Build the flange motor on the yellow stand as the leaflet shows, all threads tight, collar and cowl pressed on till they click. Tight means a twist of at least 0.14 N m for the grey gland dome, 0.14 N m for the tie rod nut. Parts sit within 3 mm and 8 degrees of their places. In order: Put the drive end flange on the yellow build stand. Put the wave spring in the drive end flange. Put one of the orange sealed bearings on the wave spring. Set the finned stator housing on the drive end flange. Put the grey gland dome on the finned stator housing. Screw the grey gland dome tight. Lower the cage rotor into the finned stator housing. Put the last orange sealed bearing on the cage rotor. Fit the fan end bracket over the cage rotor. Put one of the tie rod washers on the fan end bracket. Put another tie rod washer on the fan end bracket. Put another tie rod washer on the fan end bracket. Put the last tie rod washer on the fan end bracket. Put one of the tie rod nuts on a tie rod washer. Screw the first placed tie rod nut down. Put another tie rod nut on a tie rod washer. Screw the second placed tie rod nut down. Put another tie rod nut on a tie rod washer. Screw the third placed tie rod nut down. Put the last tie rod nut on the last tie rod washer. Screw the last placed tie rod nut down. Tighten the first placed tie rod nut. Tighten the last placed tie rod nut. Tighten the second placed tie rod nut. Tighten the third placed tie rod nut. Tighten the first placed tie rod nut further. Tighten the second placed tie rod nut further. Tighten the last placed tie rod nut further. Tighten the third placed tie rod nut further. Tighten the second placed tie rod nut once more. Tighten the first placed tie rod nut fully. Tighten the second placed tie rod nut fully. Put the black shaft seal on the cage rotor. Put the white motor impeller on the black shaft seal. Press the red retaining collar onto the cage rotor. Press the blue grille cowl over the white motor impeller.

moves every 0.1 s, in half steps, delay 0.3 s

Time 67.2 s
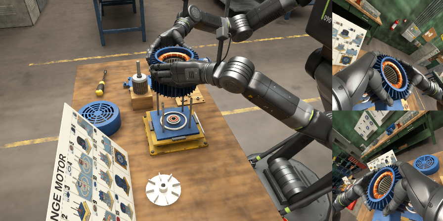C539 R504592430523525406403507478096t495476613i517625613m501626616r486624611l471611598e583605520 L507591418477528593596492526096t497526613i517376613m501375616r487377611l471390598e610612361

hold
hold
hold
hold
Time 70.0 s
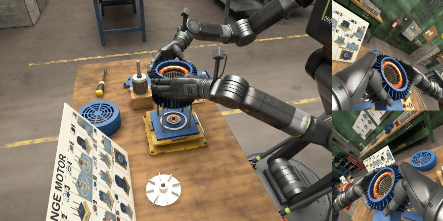C539 R504606433522525406402507479096t495476613i517625613m501626616r486624611l471611598e587610521 L508605421478528593596492525096t497526613i517375613m501375616r487376611l471390598e613616364

R521498460 L505496541
R521520460 L505518541
R521536460 L505534541
R518540460 L504538539
R518542460 L504540539
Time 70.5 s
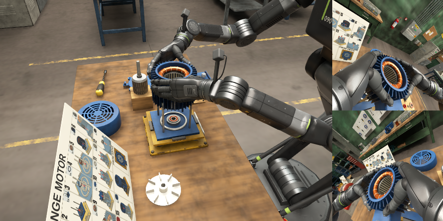C539 R504609433522525406402507479096t495476613i517625613m501626616r486624611l471611598e589612520 L508608421478528593596492525096t497526613i517375613m501375616r487376611l471390598e614617364

R518544460 L505542541
R519542461 L503540542
R518540460 L503538542
R518534460 L502532540
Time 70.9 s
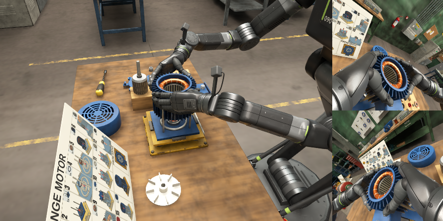C539 R504622433522525406402507479096t495476613i517625613m501626616r486624611l471611598e592615516 L508621421478528593596492525096t497526613i517375613m501375616r487376611l471390598e617620366

R518528460 L502526540
R518524460t519510508i503485508m503487505r501496502 L503522542
R518534460 L503532542
R518542460 L504542544
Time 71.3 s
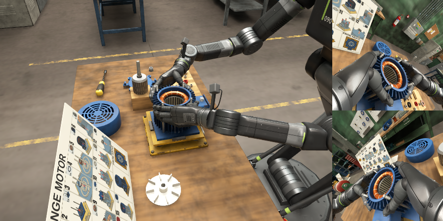C539 R504633433522525406402506479096t495476613i517625613m501626616r487624611l471611597e593617513 L508632421478528593596493525096t498526613i518375613m502375616r487376611l471390598e618621369

R520544459t508511506i499486507m499488504 L503544545
R519534457t504509505i498487507m498489504r499497501 L503534545
R519526457 L503524545
R517522458r499497501 L503520545
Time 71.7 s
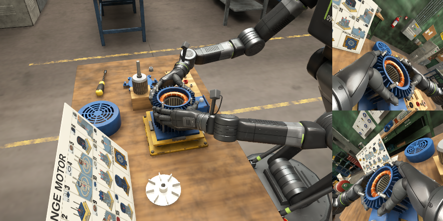C539 R504637433522524405402503478096t513472614i523626613m506626616r488624611l473610598e592617509 L508636420478526594597495524096t515528613i523375613m506375616r488377611l474390598e616621372

Rr499498501
hold
Rr500499501
R517522462t500506503i498491505m498492503l499499500 L502522540t499496502i498508505m499507503r500501501l498499500
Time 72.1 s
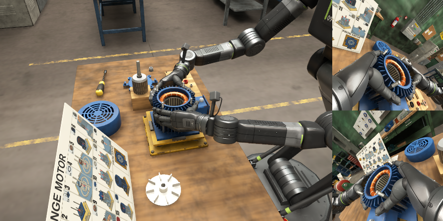C539 R504637433522524405403503478096t515472614i524626612m506626615r488624611l473611598e592617509 L508636420478527594597495524096t517528613i523375613m506375616r488377611l474390598e616621372

R517522474t500501501i499498501m500498501r500499500l500499500 L505520529t500499500i500502501m500502500r500501500l499500500
R514522488t500499500i500501500m500501500r500500499l500501500 L508520514t500501500i500500499m500499500r500499499l500499500
R511520503t499498499i500501499m500501499r500501499l499503498 L509518499503500494500t500502498i500500499m499499499r500499499l500499499
R507508519t498499499i499499501m499499500l499500500 L510506481t499501499i499501501m499501501r500501500l500501500
R501482538t499498498i499498500m499499499r500500499l499500500 L511482463t499501500i499501501m499501500r499500500l501500500
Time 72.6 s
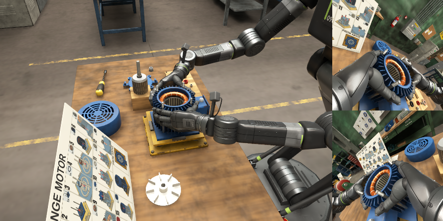C539 R505638433523524406403504477096t517471614i525629610m507629614r488625609l474612597e593617509 L508637421479526594597494523096t517528614i524372611m507372615r488375610l474389597e617621372

R498462549t500496496i499504496m499504495r500505496l500504497 L511462455t499504496i499496496m500497495r500496496l500495496
R496458546t500494494i499505494m499505493r500505495l499510491 L508458458t499506494i499494493m499494492r500493494l499490491
R497468532i498503496m498503495l497512487 L504466467t499505494i498496495m499496494r500495495l497488488
R497480515t500498497i498499499m498499498r499501499 L501480481i498499498m499499497l498492491
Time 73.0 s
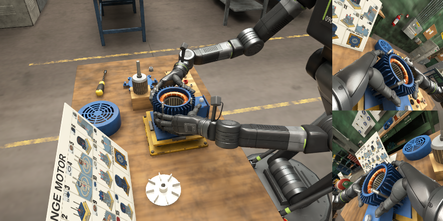C539 R505637438524523406403506477096t515469612i524628611m506628613r488626609l473613596e593618512 L509637416479526594597492523096t516530613i523373612m506373615r488375610l473389597e619622369

Rm499498500 Li499501501m499501500
Ri499498501l499502497 Li500502501m499501500l499497497
R503498501l500501499
Li500501500m500501500
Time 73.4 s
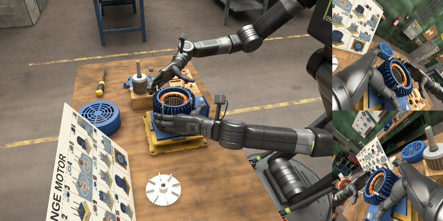C539 R504632444524523406403506477096t515464606i522631606m504631608r487631605l470624584e593616517 L510631410479526594597492524096t515536606i521369606m505369608r488369604l470377585e620620364

hold
R502494503503498501500t500501501m500499501r500498501l500499501 L506494494497502499500r499502502l500501501
R502484511514496504500t500504503i500498502m500498501l500499501 L514480480487506498500t500496503i499502502m500501501
R503466521527492507500t500503503i500496503m500496503r500496503l501497503 L525462460474512499500t500497503i500503503m500503503r500503503l501503504
